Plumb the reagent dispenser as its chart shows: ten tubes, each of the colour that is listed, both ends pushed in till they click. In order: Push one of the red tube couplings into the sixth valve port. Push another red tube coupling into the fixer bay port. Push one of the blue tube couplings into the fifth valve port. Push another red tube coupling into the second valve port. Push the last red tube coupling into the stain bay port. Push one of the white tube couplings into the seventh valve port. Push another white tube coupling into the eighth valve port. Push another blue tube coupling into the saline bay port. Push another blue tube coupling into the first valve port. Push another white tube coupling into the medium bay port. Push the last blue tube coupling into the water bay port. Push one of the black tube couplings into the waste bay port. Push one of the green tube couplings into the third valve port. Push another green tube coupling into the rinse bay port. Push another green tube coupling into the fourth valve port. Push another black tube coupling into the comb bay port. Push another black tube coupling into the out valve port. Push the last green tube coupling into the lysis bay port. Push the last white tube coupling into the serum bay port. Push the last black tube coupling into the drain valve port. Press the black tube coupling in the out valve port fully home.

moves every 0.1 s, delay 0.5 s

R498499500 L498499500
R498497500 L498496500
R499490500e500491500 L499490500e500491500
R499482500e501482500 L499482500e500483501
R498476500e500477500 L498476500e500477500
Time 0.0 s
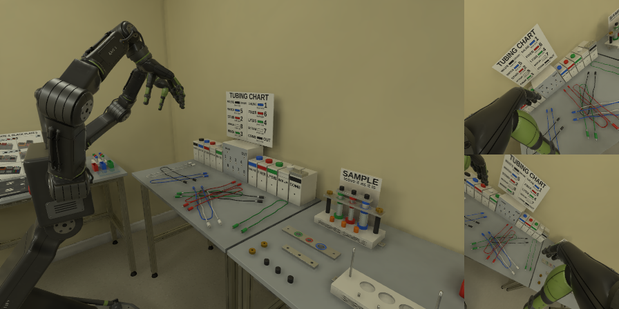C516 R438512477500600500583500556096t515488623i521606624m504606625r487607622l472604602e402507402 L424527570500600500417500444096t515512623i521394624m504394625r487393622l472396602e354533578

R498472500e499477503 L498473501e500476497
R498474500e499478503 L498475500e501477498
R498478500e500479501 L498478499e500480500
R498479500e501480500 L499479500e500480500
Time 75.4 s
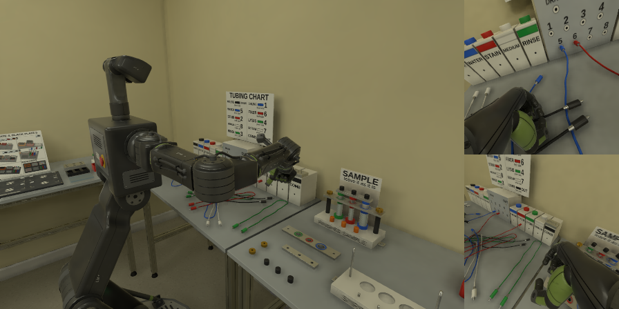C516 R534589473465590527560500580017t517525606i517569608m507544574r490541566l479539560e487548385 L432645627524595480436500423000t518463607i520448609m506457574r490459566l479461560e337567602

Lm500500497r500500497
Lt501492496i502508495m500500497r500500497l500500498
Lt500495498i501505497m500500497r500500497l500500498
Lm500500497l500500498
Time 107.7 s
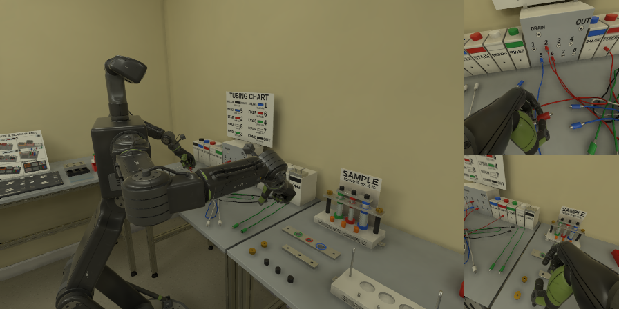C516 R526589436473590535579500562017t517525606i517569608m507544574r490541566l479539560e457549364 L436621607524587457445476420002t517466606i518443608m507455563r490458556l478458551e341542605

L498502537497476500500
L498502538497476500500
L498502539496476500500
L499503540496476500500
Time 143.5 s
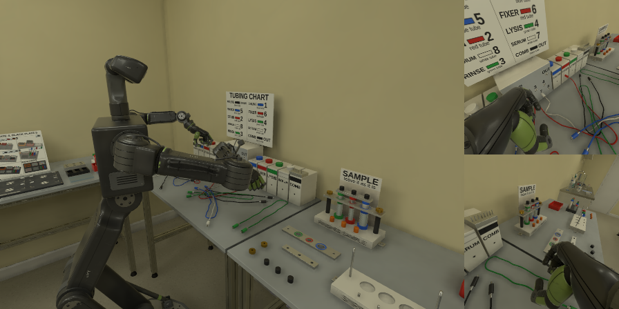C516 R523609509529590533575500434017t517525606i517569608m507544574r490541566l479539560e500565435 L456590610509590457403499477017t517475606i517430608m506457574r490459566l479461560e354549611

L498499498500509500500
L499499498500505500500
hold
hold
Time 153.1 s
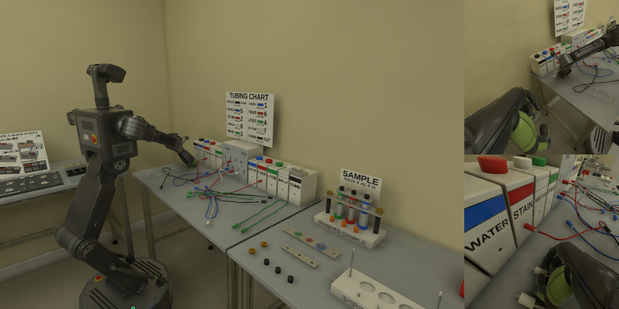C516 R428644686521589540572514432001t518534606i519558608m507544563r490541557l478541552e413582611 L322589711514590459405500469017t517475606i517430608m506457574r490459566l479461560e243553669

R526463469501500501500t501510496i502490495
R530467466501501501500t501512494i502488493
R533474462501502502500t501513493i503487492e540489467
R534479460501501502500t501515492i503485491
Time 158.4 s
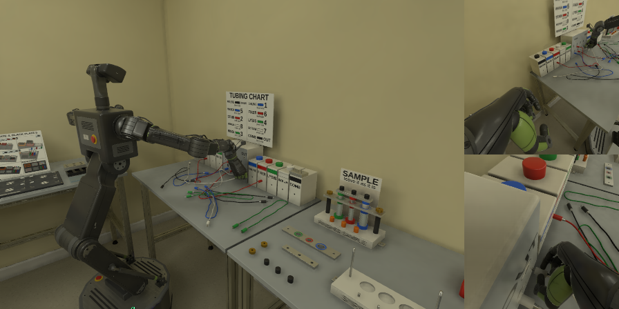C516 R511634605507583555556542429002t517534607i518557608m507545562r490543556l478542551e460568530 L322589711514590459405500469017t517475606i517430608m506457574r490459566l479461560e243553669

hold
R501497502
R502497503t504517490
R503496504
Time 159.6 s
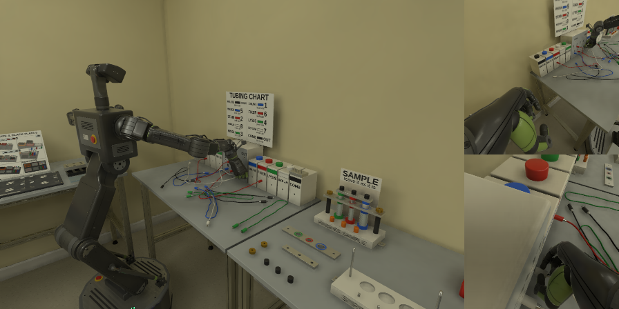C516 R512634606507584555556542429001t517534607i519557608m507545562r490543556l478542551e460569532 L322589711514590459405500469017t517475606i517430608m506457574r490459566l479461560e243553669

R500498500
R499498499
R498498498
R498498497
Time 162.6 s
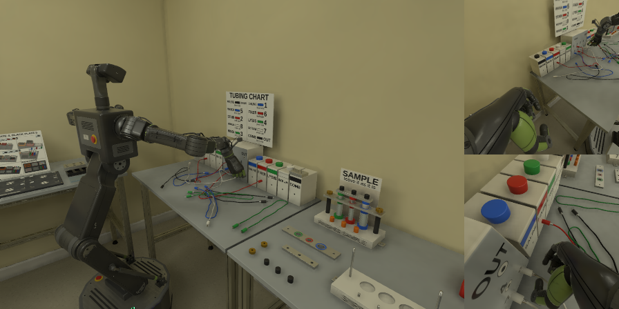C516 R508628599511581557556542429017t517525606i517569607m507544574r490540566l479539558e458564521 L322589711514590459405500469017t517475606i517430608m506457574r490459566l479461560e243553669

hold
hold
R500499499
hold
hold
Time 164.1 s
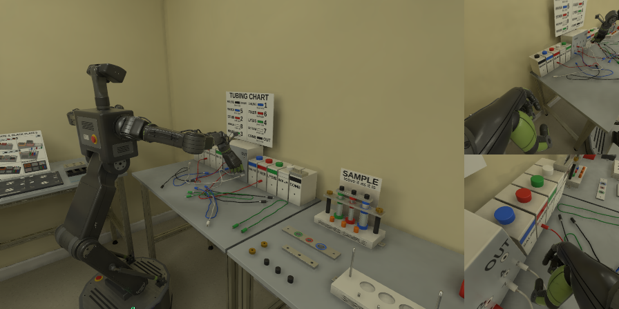C516 R501618595503583555571537440016t517525606i517569607m507544574r490541566l479539560e456558512 L322589711514590459405500469017t517475606i517430608m506457574r490459566l479461560e243553669

R481504489498476494500
R481504490499476493500
R481504490500476493500
R481505490501476494500
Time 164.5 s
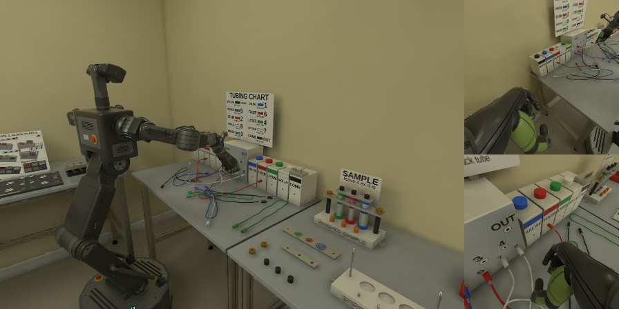C516 R492619590491586550591528468016t517525606i517569607m507544574r490541566l479539560e451552503 L322589711514590459405500469017t517475606i517430608m506457574r490459566l479461560e243553669

R480506489502476494500e488489486
R480507489502476494500e490490490
R480508490502476494500e492491492
R479511490503476494500e495491496
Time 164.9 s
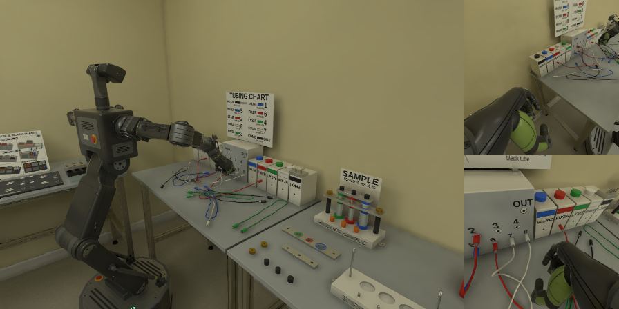C516 R484621586483589543598517503016t517525606i517569607m507544574r490541566l479539560e447545496 L322589711514590459405500469017t517475606i517430608m506457574r490459566l479461560e243553669

R480513493504478494500
R481516496503481496500
R485516499502489498500
R491514502
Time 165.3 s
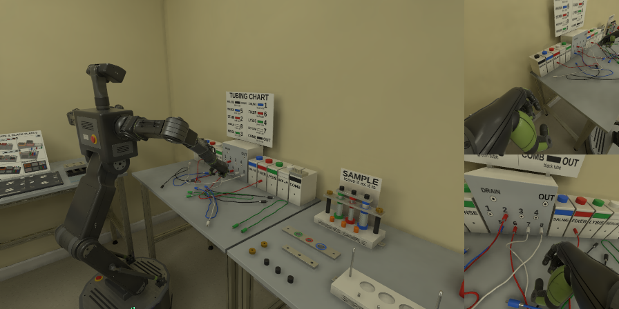C516 R475625581476590537592508538016t517525606i517569607m507544574r490541566l479539560e442541491 L322589711514590459405500469017t517475606i517430608m506457574r490459566l479461560e243553669

R495508503
R498503500500500500500
hold
hold
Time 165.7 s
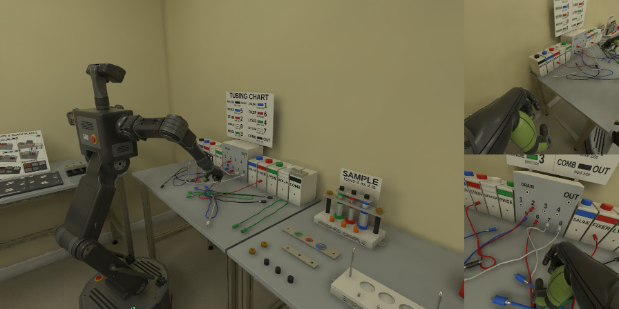C516 R467631579473590535579500562016t517525606i517569607m507544574r490541566l479539560e442541491 L322589711514590459405500469017t517475606i517430608m506457574r490459566l479461560e243553669

R495505504497505503500t500504500i500496500
R491511509495509507500t500504499i500496499r500500499l500500499
R491512511495511508500t500503500i500497500r499500500l501500500
R492512509495510507500t500504499i500496499m500500499r500500499l500500499
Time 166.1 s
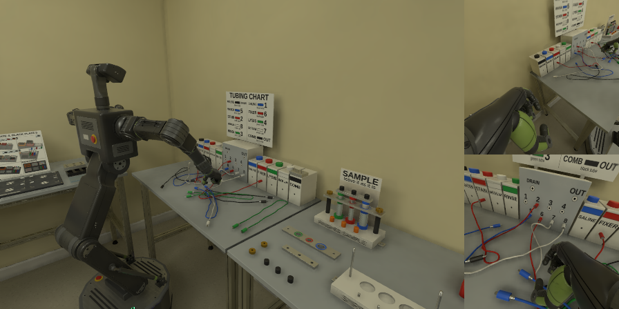C516 R466634580473590535578500562016t517525606i517569607m507544574r490541566l479539560e443543491 L322589711514590459405500469017t517475606i517430608m506457574r490459566l479461560e243553669

R492513508497506504500t500501500i500500501m500500501r500500501l500500501
R493514506t500502499i500496499m500500499r500500499l500500499
R495511503t500499501i500502501m500500501r500500501l500500501
R496506502
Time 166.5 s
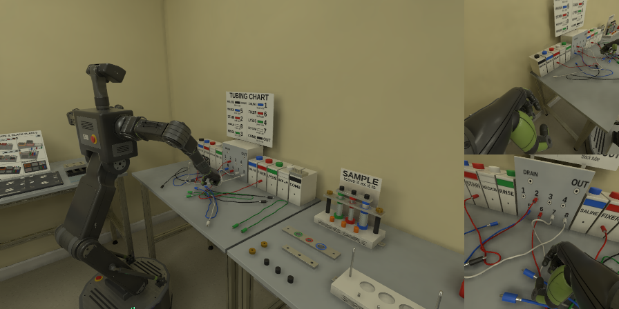C516 R463638583469589533584510553011t517528606i518565607m507544574r490540566l479539559e445547494 L322589711514590459405500469017t517475606i517430608m506457574r490459566l479461560e243553669

R498503500
R499501500t500499500
hold
Ri499501501
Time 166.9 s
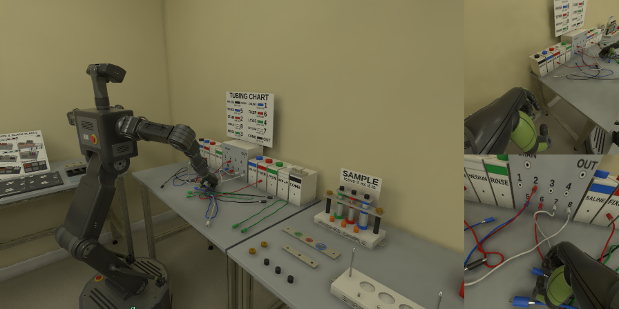C516 R460643586468589532587514548008t517530606i518563607m507544573r490540566l479539559e448551498 L322589711514590459405500469017t517475606i517430608m506457574r490459566l479461560e243553669

hold
Rt500505500i500496501
R499500499
Ri500495500
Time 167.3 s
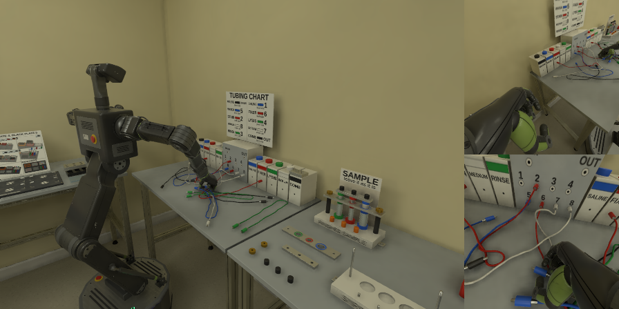C516 R460644586468589532587514548010t517529606i518564607m507544574r490540566l478539560e449551499 L322589711514590459405500469017t517475606i517430608m506457574r490459566l479461560e243553669

Rt500502500i500495500
Ri500495500
Rt500499499i500498499r500500499
Rt501505497i501493497m500500498r500500497l501500498
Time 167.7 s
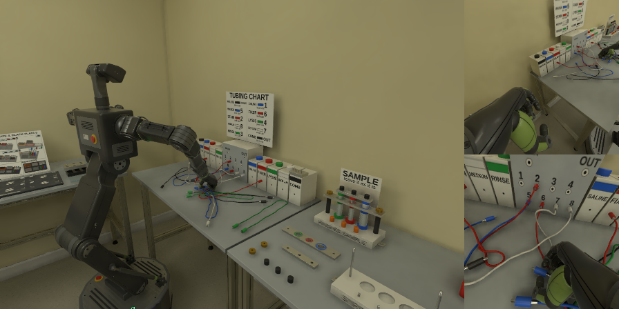C516 R460644586468589532587514548005t517532607i518562608m507544574r490540567l478539560e449551499 L322589711514590459405500469017t517475606i517430608m506457574r490459566l479461560e243553669

Rt501510495i502490494m500500497l501500497
Rt501511495i502489494m500500497r500500497
Rm500500497r500500497l501500497
Rm500500497r500500497
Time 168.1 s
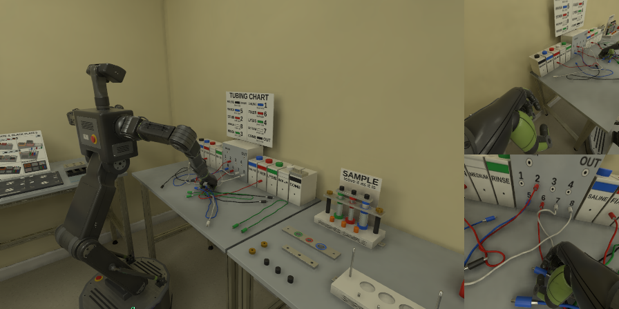C516 R460644586468589532587514548003t517533607i518559608m507544574r490540566l478539560e449551499 L322589711514590459405500469017t517475606i517430608m506457574r490459566l479461560e243553669

Rm500500497r500500497l500500498
R500499499t501510495i502489494m500500497r500500497l500500498
hold
Rm500500497r500501497l500501498
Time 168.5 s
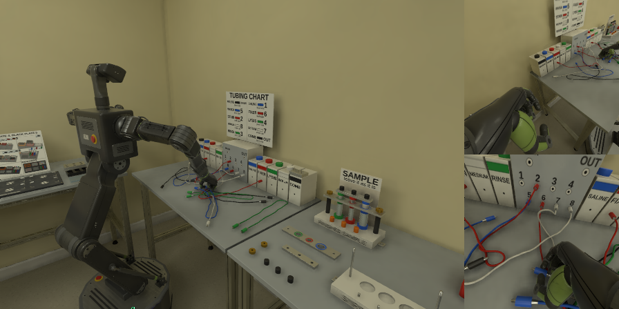C516 R460644586468589532587514548001t517534606i518558608m507544571r490540563l479539557e449551499 L322589711514590459405500469017t517475606i517430608m506457574r490459566l479461560e243553669

Rt501509496i502490495m500500497l500501498
Rt501506498i501493497m500500497
Rt501505498i501494497m500501498r499501499l500501499
Rl500501499
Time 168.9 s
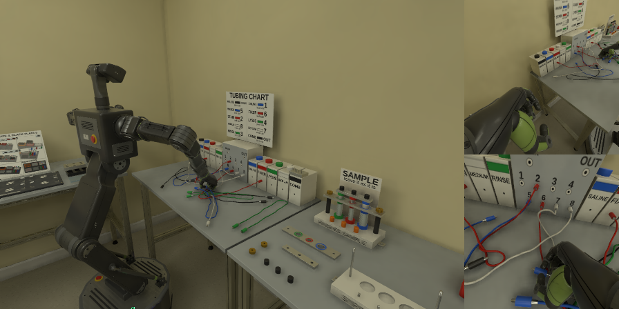C516 R460644586468589532587514548001t517534606i518558608m507544567r491540559l479539554e449551499 L322589711514590459405500469017t517475606i517430608m506457574r490459566l479461560e243553669

Ri501493497r499501499
Rt501506497r500501499l500501499
R499498499t501507497i502492496
R499490499t501511495i502489494r500501500
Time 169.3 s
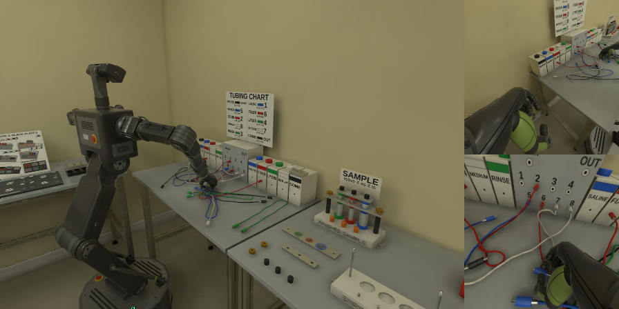C516 R460644586468589532587514548001t517534606i518558608m507544563r490541557l479540552e449551499 L322589711514590459405500469017t517475606i517430608m506457574r490459566l479461560e243553669

R501479499500501500500t501512494i502488493
R505465497500503500500i503487493
R509457496500505501500
R515461494499512503500t502511495i503489494
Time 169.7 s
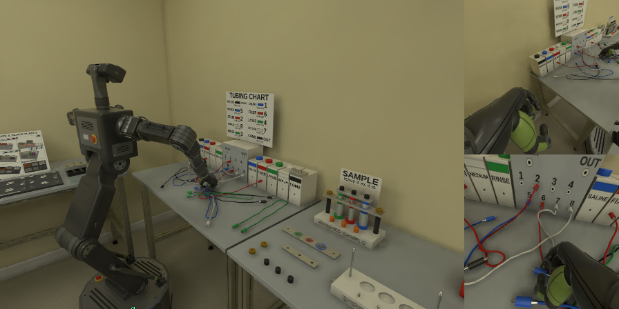C516 R460644586468589532587514548002t517534606i518558609m507545563r490542556l478542551e449551499 L322589711514590459405500469017t517475606i517430608m506457574r490459566l479461560e243553669

R519472494499519504500t502512493i503488492
R522482494499523505500t502514492i502486491
R524489494499524505500t502513493i499487492
R524495494499524505500i499487491
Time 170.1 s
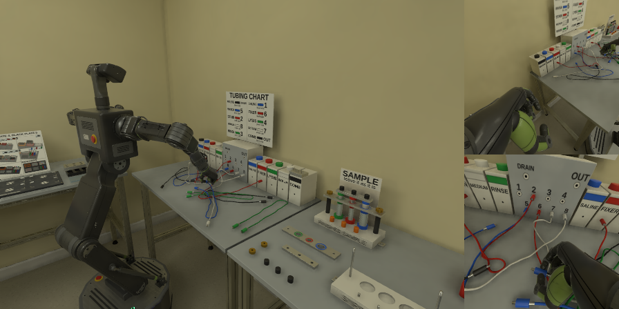C516 R462631585469589533589515544002t517534606i518557609m507545563r490543556l478542551e444546493 L322589711514590459405500469017t517475606i517430608m506457574r490459566l479461560e243553669

R523498494500524505500
R523499494500524505500t502509495i502491494m500501499r500501499
R523500495501523504500t502508496i502492495
R524501495501523504500t501508496
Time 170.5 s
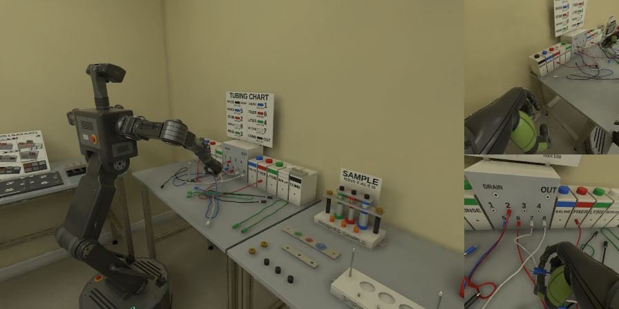C516 R472622583475588541597522513001t517534607i520557609m507545563r490543556l478542551e443544491 L322589711514590459405500469017t517475606i517430608m506457574r490459566l479461560e243553669

R524502495501524505500
R525503496502524505500
R525504497502524504500
R527506499503523503500
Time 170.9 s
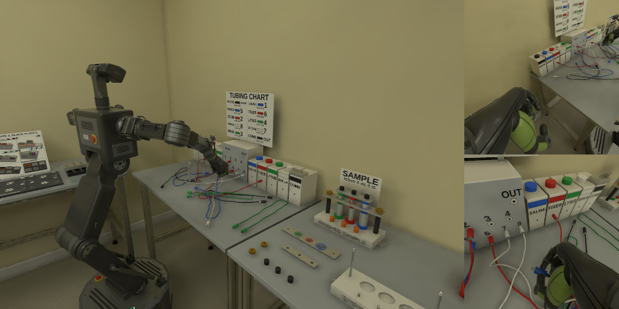C516 R482621581484586549593529479002t518534607i519557609m507546562r490544556l478542551e445546494 L322589711514590459405500469017t517475606i517430608m506457574r490459566l479461560e243553669

R528509500503522503500
R529513503502519503500
R529514507502515502500
R523512508501509501500t501509496i501491495
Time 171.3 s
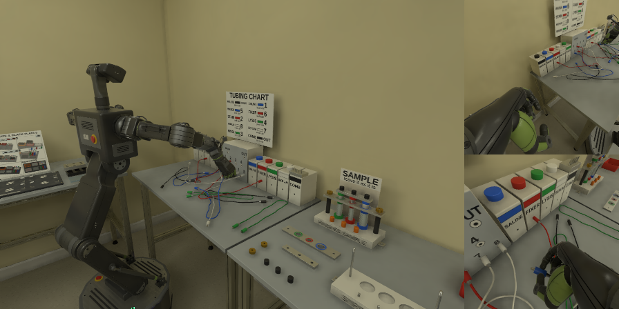C516 R494623580497584555578536448002t518534607i519557609m507546562r490544555l478542550e449549499 L322589711514590459405500469017t517475606i517430608m506457574r490459566l479461560e243553669

R516508507t501511495i501490494e507506515
R507503504t501510495i501491494e504502509
R501500501t501508496i502492495e501499502
hold
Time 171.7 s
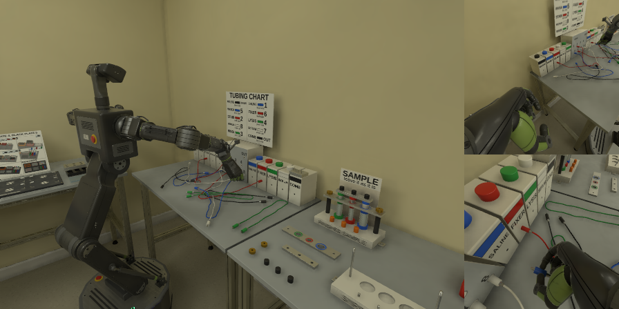C516 R508629582509582557558542430002t518534607i519557609m507546562r490544555l478542550e454554508 L322589711514590459405500469017t517475606i517430608m506457574r490459566l479461560e243553669

hold
hold
R508500504
R515501509500500501500
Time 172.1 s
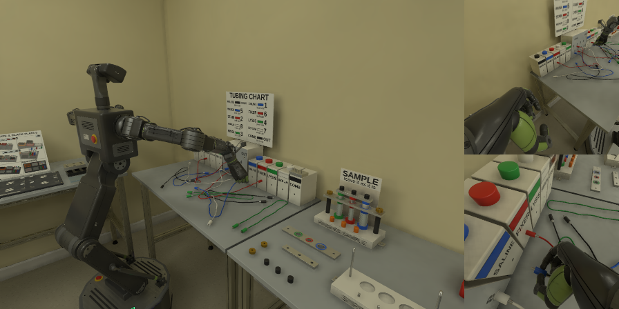C516 R512631584510582557556542429002t517534607i518557609m507546562r490544555l478542550e456556512 L322589711514590459405500469017t517475606i517430608m506457574r490459566l479461560e243553669

R517501511499500501500
R516501510499500501500
R512500508
R508499506
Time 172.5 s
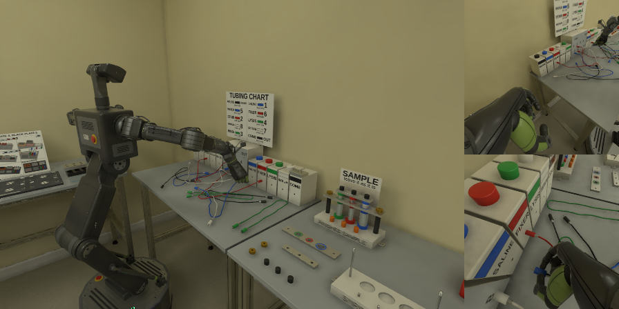C516 R513631585511582557556542429002t518534607i519557609m507546562r490544555l478542550e457556513 L322589711514590459405500469017t517475606i517430608m506457574r490459566l479461560e243553669

R506499504
R504499503
R503498503
R503498503
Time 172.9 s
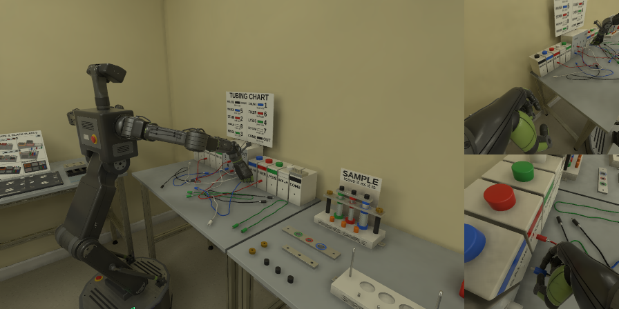C516 R520632589509582556556543429002t518534607i519557609m507546562r490544555l478542550e459559520 L322589711514590459405500469017t517475606i517430608m506457574r490459566l479461560e243553669

R504498503t502510495i501491495
R503497503t503512494i502489493
Rt503513493i502487492
R502498502t503515492i502486491
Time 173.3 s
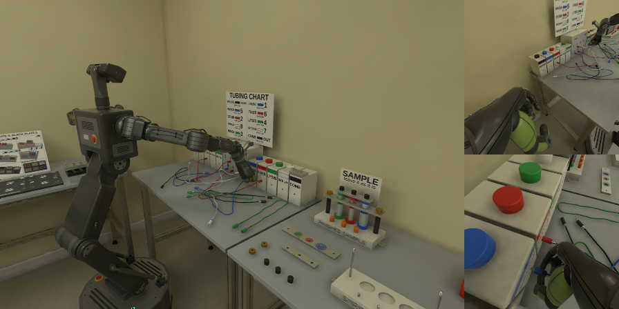C516 R522632591509582556556542429002t517534607i519557609m507546562r490544555l478542550e460560523 L322589711514590459405500469017t517475606i517430608m506457574r490459566l479461560e243553669

Rt504516491i500484489
Rt505517490
hold
hold
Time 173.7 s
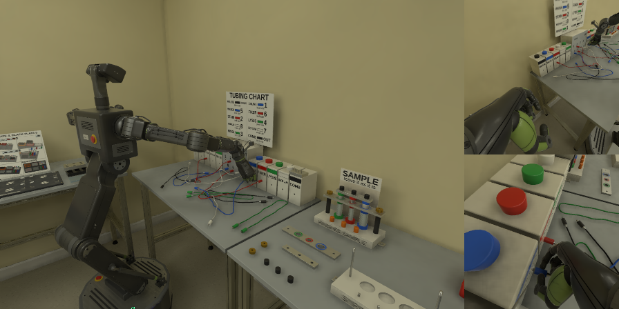C516 R523632591509583556555542428002t516534606i522557609m507546562r490544555l478542550e460560524 L322589711514590459405500469017t517475606i517430608m506457574r490459566l479461560e243553669

R501498501
R502497502
R504496504t505518490i503483489
R506496505
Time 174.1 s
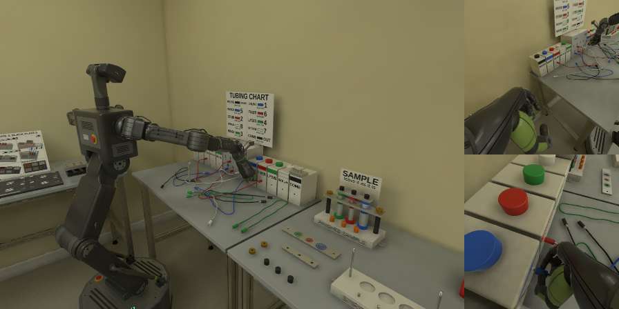C516 R523632592509582556556542428002t516534606i519557609m507546562r490544555l478542550e460560524 L322589711514590459405500469017t517475606i517430608m506457574r490459566l479461560e243553669

R506498505
R505499505
hold
hold
hold
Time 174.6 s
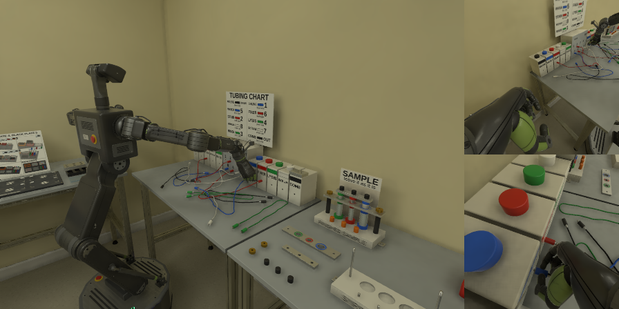C516 R523632592509583555555542428002t516535606i519557609m507546562r490544555l478542550e460560525 L322589710514590459405500469017t517475606i517430608m506457574r490459566l479461560e243553669

R502498501
R501498499
R499498498
R498498497
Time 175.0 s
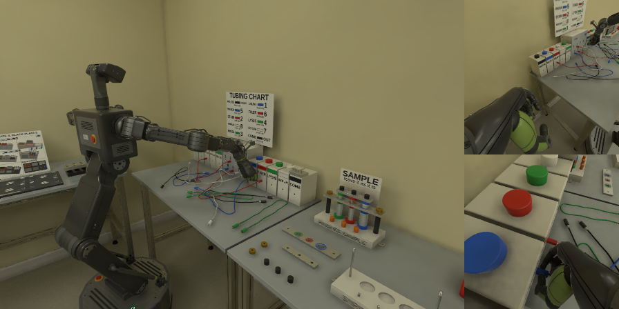C516 R524632593509583556556542428002t516535606i518557609m507546562r490544555l478542550e460561526 L322589711514590459405500469017t517475606i517430608m506457574r490459566l479461560e243553669

hold
Rt504516491i503485490
Rt504514492i503486491
Rt504515491i503485490
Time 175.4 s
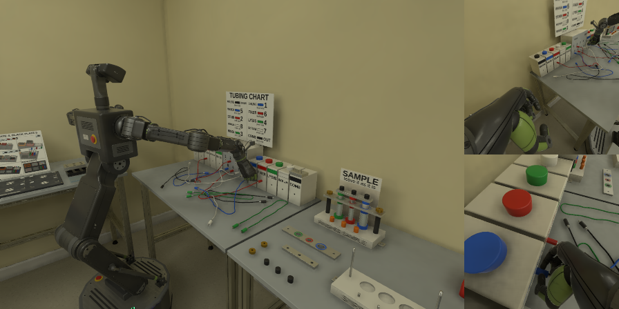C516 R524632593509582556556542429002t516535606i519557609m507546562r490544555l478542550e460560525 L322589711514590459405500469017t517475606i517430608m506457574r490459566l479461560e243553669

Rt504517490i503484489
Rt503514493i503487492
R501498500t501505498i501495498
R502498501t500499500i500501500
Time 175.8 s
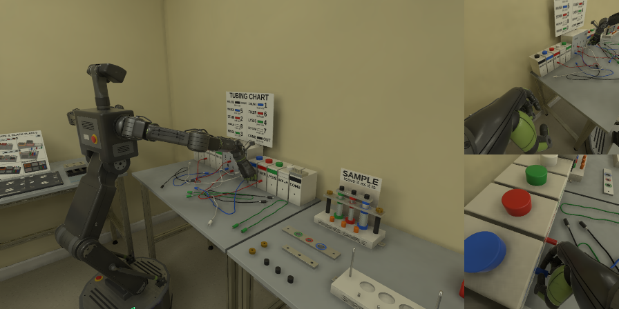C516 R524632593509582556556542429002t517535607i518557609m507546562r490544555l478542550e460560525 L322589711514590459405500469017t517475606i517430608m506457574r490459566l479461560e243553669

Rt500496501i499503500
Rt500495501i499506499
Rt499489500i498513499m500499505r500498504l500498504
R499498499t500493500i499510499m500499506l500499503
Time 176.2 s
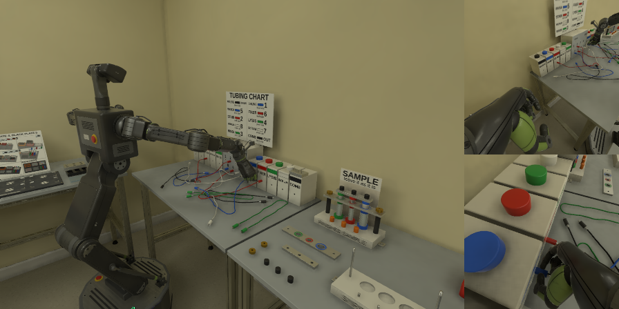C516 R524632593509582556556542429002t517535607i518557609m507546562r490544555l478542550e460560525 L322589711514590459405500469017t517475606i517430608m506457574r490459566l479461560e243553669

R498491494i499505499m500498508r500498506l501498505
R496483488t500500499m499499507r500499503l501499502
R490476482499496499500l500500502
R483472478498491499500m500500503r500500502l500500502
